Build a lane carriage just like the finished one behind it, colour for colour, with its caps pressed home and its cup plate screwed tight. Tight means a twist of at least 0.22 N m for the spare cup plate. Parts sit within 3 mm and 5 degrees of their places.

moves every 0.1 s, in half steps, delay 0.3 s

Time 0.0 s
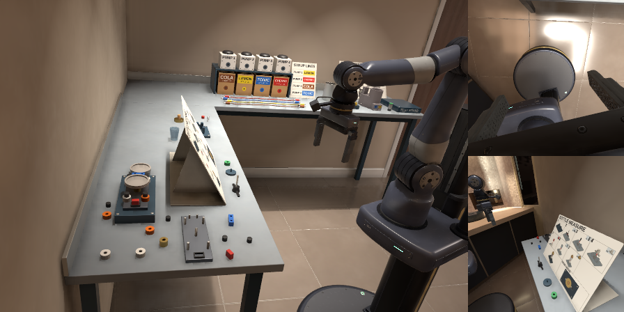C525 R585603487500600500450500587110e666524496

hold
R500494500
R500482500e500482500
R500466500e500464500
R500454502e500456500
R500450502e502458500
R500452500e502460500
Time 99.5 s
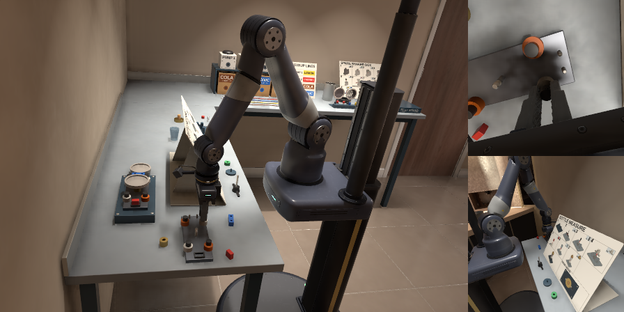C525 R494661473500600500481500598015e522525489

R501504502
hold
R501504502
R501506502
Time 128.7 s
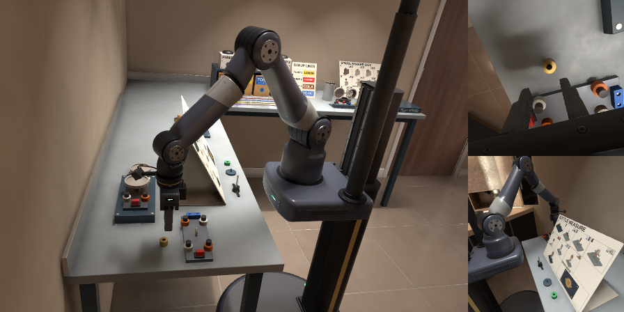C525 R470650447500600500481501598039e519531480

hold
hold
hold
hold
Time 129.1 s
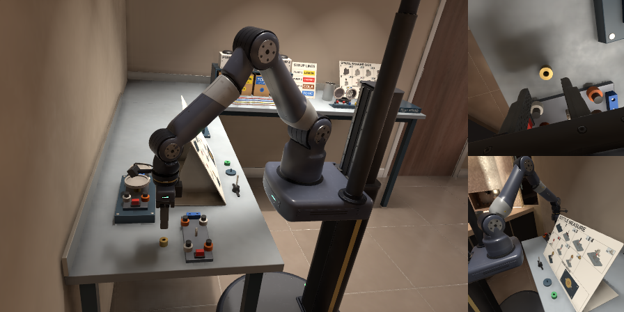C525 R467650448500600500481500598042e518532481

hold
R503500501
R503504501
R503510501
R503516501
R501522504
R501526504
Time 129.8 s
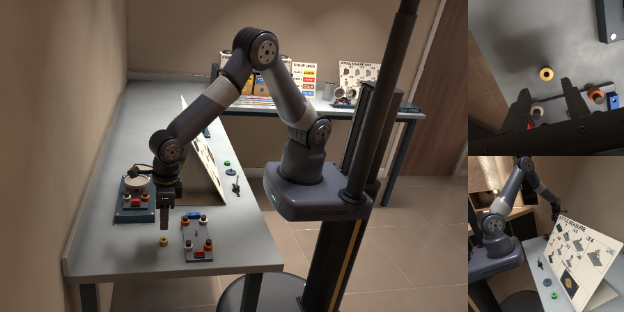C525 R468651448500600500481500598042e518532481

R501526502
R501528502
R501528502
R503528501
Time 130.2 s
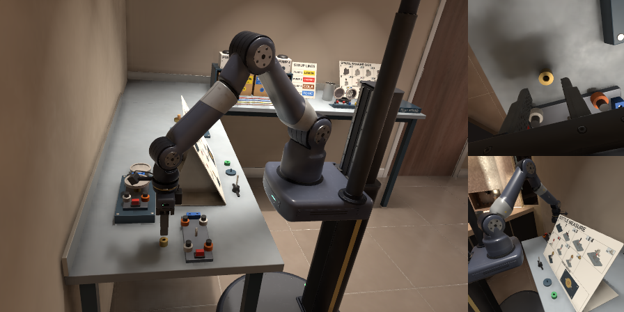C525 R468656448500600500481500598042e516535480

R501530502
R501528504
R501522504
R503516501
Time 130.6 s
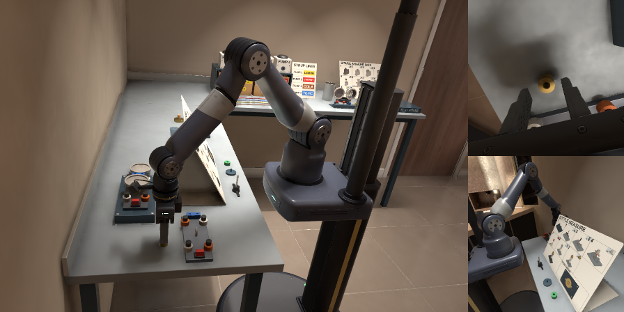C525 R468663448500600500481500598042e514538478

R503512501
R501506502
hold
hold
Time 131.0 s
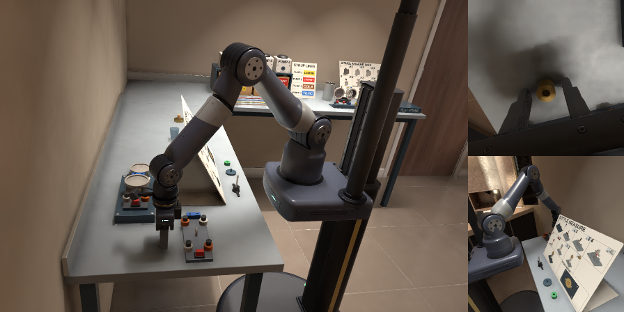C525 R468668448500600500481500598042e511542477

R503498501500500500460
R503498501500500500460
R501498502500500500463
hold
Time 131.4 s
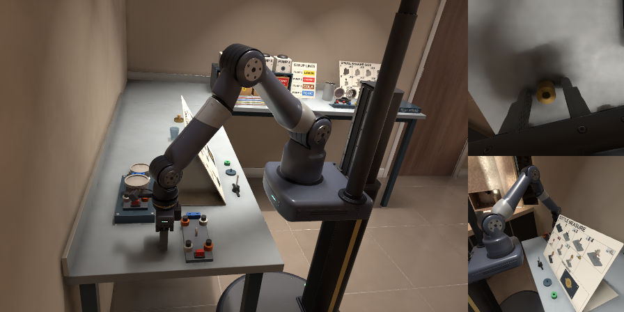C525 R468669448500600500481500598042e511542476

hold
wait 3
R503494501
R501486504
R501474504
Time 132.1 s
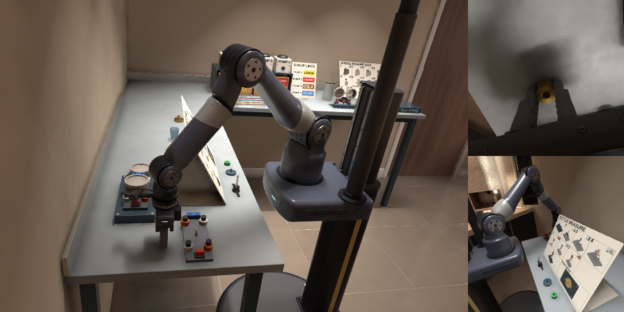C525 R468669448500600500481500598023e511542476

R501462502
R503450501
R508444504
R528450513
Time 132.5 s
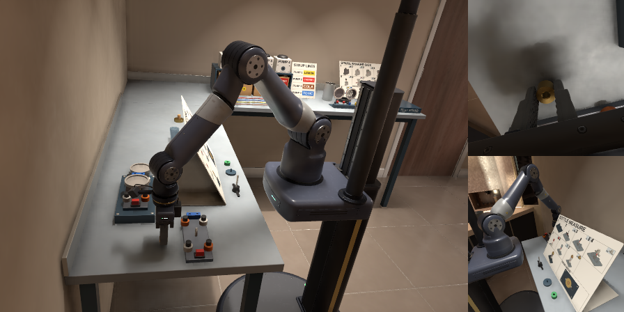C525 R468665448500600500481500598023e512541477

R551464522
R561480526
R559492527
R554498525
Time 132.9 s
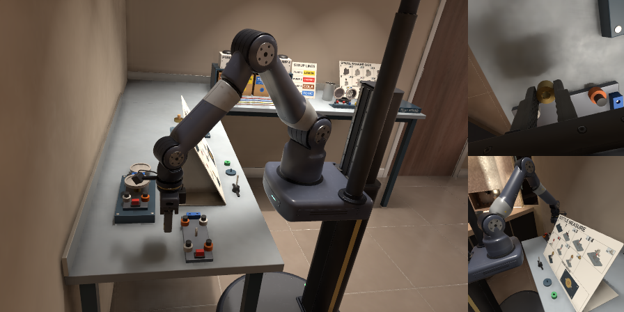C525 R472654450500600500481500598023e517533480

R549500522
R541506519
R531510514
R521514509
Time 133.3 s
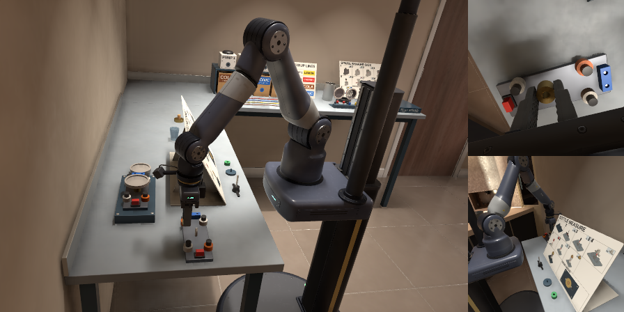C525 R484653455499600500481500598023e524526483

R511516507
R503512503
R501506502
R501502502
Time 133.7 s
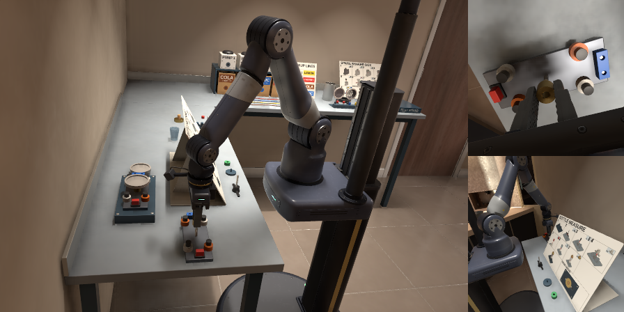C525 R490656457500600500481500598023e526524483

hold
hold
hold
R501500502
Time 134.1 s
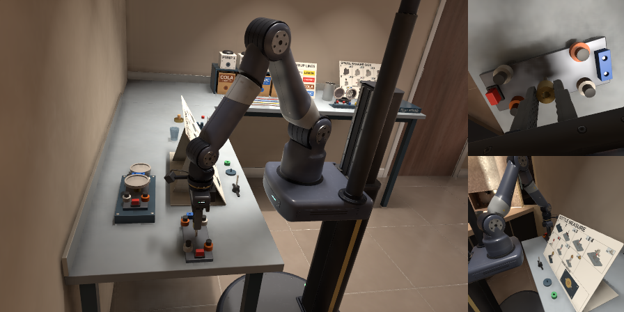C525 R490657458500600500481500598023e525526482

R502502499
R502504499
R501506502
R501506504
R501506502
R501506502
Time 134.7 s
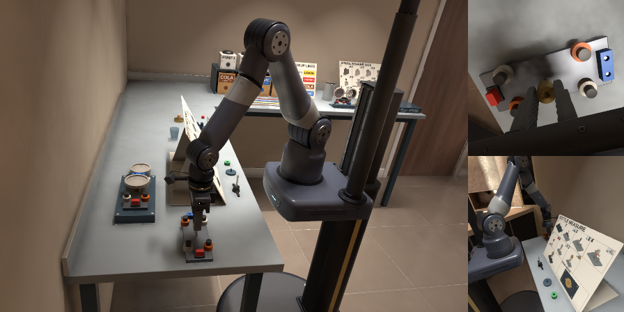C525 R490658457500600500481500598023e525526482

R501508502
R501508502
R501508502
R501506502
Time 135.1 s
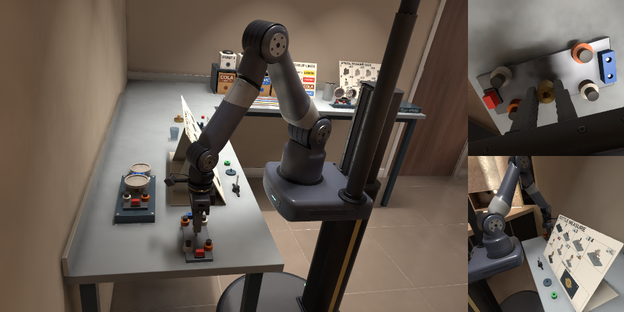C525 R490660457500600500481500598023e524527481

R501506502
R501506502
R501508502
R503508501
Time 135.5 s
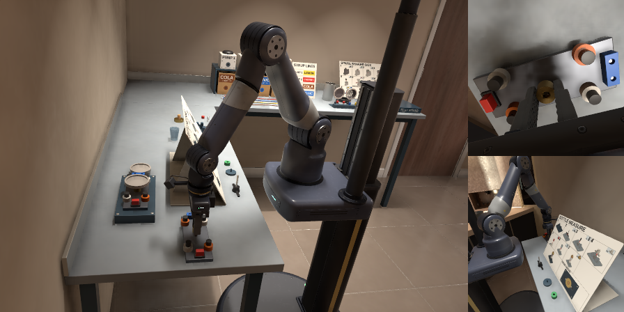C525 R490662457500600500481500598023e523528481

R503506501
R501506502
R501506502
R501506502
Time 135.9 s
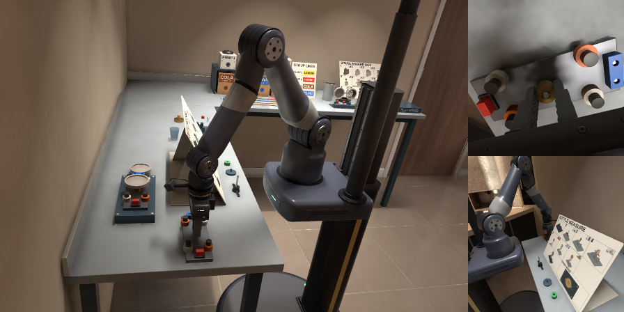C525 R490664457500600500481500598023e522530480

hold
hold
hold
R501500502498500501517
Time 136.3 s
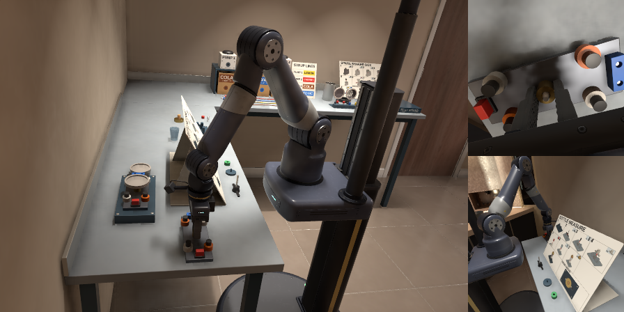C525 R490666457500600500481500598023e521531479

hold
hold
R501498502
R501494502
R501488502
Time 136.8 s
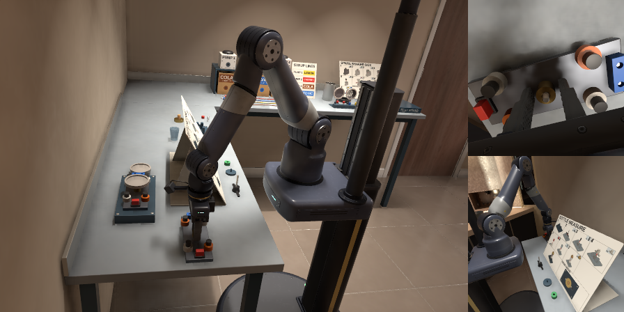C525 R490666457499600499481500598035e521531479

R501480502
R501468502
R503464501
R503470503
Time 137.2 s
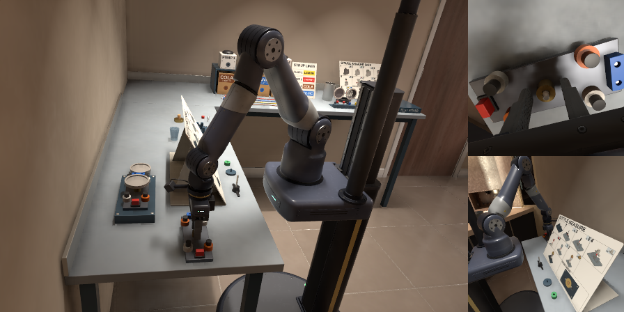C525 R490664457499600499481500598040e521530480

R501482504
R501492502
hold
R501498502
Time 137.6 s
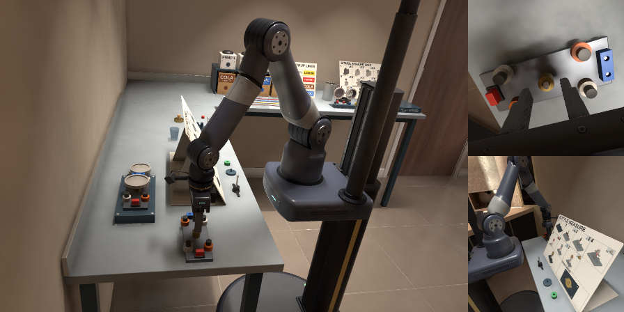C525 R490657457499600499481500598040e525526482

hold
R498496501500500500503
R492490501
R481480501500500500504
R470468500
